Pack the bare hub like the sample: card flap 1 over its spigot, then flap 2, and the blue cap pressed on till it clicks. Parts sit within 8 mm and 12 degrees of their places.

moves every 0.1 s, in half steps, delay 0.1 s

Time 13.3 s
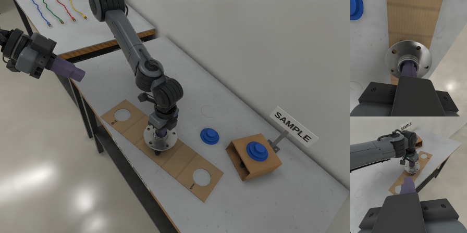C551 R452596356582557506507500400000e323580367 L508658354499600501433500426000e455579423

L499468501499500499500
L492452508499500496500
L483442520497500494540
L472438537493498493540
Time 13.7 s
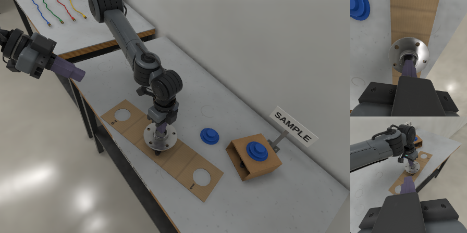C551 R452596356582557506507500400000e323580367 L506650356502600500433501426000e453582427

L463436554490496490540
L456434564489496486540
L452430565489496486536
L449428565489496486500
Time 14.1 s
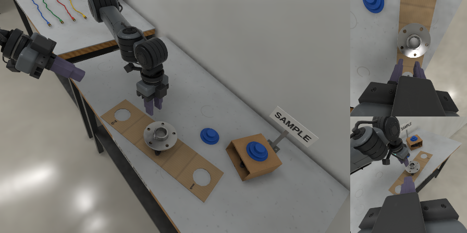C551 R452596357582557506507500400000e323580367 L498635367511599492435501424038e447592445

L448428564489498486500
L449430565489498486500
L455432565487496487500
L456434564487496487500
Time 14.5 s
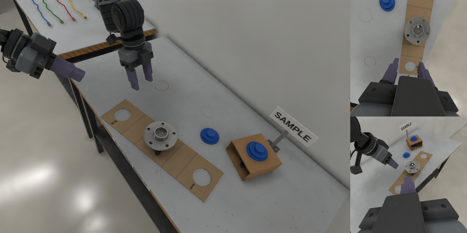C551 R452596356582557506507500400000e323580367 L486620381522596483437501422052e447596469

L458434559490496487500e557470591
L463438551492496489500e564464575
L470446541490498490500e557464557
L476464527493498493500e541472538
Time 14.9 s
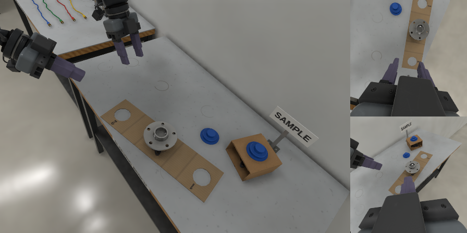C551 R452596357582556506507500400000e322580367 L478606393532592476439500421052e458590488

L483480517e524480521
L492490508499500499500e511490508
Le503498503
hold
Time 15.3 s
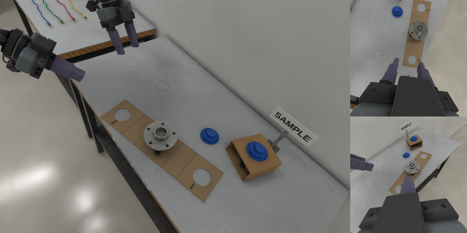C551 R452596356582557506507500400000e323580367 L474602397534590473439499420052e464585494

hold
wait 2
L501500499
L503498497
hold
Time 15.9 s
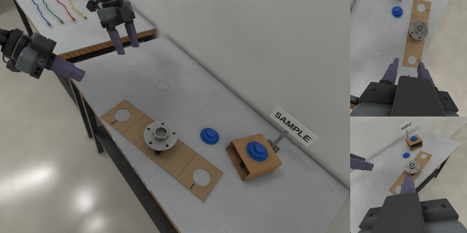C551 R452596356582557505507500400000e323580367 L475602396534590473439499420052e464585494

hold
hold
R500502500 L500504500
R500508500e500506497 L500510500e500508500
R500518500e500516497 L499518501e501518499
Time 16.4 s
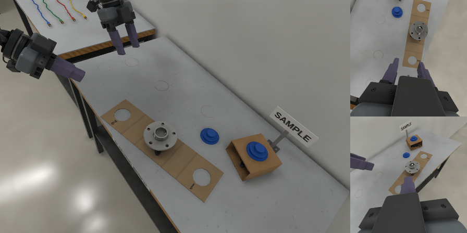C551 R452597356582557506507500400000e323580367 L475602396534590473439499420052e464585494

R500528500e501528499 L500526500e501528499
R500536500e500536500 L500534500e501536499
R500542500e500542500 L500542500e500540500
R500550500e499544501 L500550500e497542503
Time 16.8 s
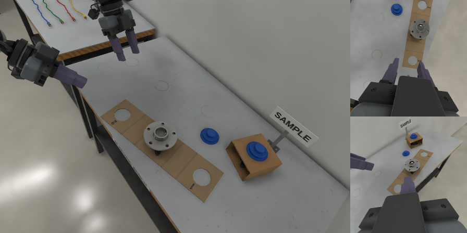C551 R452604356582557506507500400000e322586366 L475609396534590473439499420052e464591494

R500552500e499544504 L500552500e496542504
R500544500e499542501 L500546500e499540501
R500538500e500540500 L500540500e500540500
R500540500e500540500 L500538500e500540500
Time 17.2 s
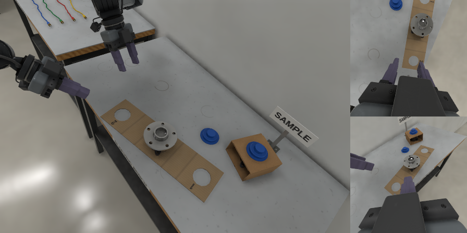C551 R452614357582557506507500400000e322595367 L475620396534590473439500420052e463600495

R500542500e500540500 L500540500e500540500
R500540500e500540500 L500540500e501540499
R500540500e500540500 L500540500e500540500
R500538500e500540500 L500538500e500540500
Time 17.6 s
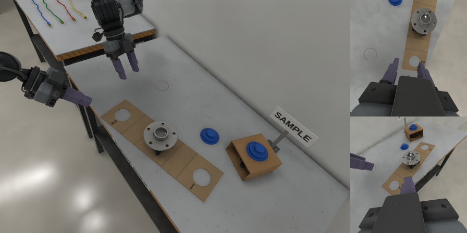C551 R452623357582557506507500400000e322604367 L475628396534590473439499420052e463609495

R500538500e501540499 L500538500e500540497
R500540500e501540499 L500540500e500542500
R500542500e500542500 L500542500e500542500
R500540500e500542500 L500540500e501542499
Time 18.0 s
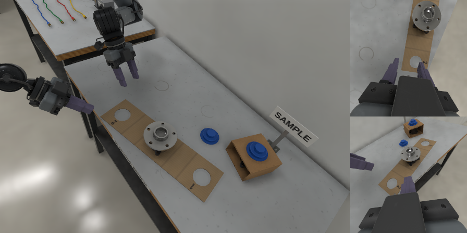C551 R452632357582557506507500400000e322613367 L475637396534590473439499420052e463618495

R500538500e500540500 L500540500e501542499
R500540500e500540500 L500540500e500542500
R500544500e500542500 L500544500e499542501
R500542500e500542500 L500542500e500542500
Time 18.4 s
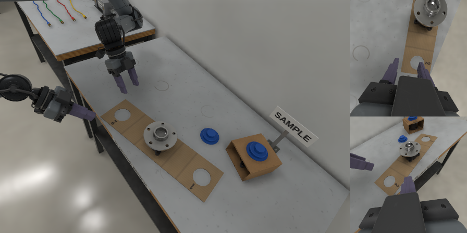C551 R452641357582557506507500400000e322622367 L475646396534590473439499420052e464627495

R500540500e500542500 L500540500e501542499
R500540500e500542500 L500540500e500542500
R500542500e500542500 L500542500e500542500
R500542500e500542500 L500542500e500542500
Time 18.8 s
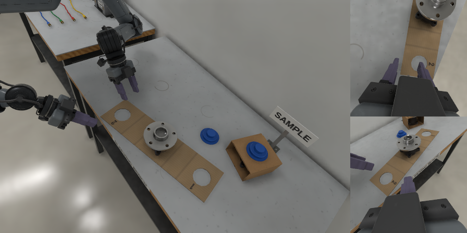C551 R452651357582557506507500400000e322632367 L475656396534590473439499420052e463637495

R500538500e501540499 L500538500e500542497
R500528500e503538497 L500528500e503542494
R500518500e503526497 L500518500e503530494
R500510500e501512499 L500510500e503512497
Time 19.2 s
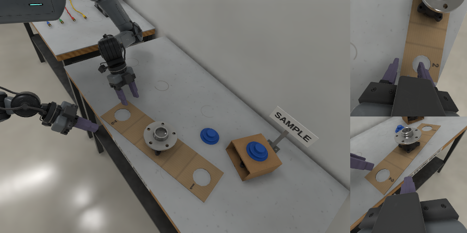C551 R452658357582556505507500400000e322641366 L475663396534590473439499420052e464646494

Le500502500
hold
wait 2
L500504500
L500514500
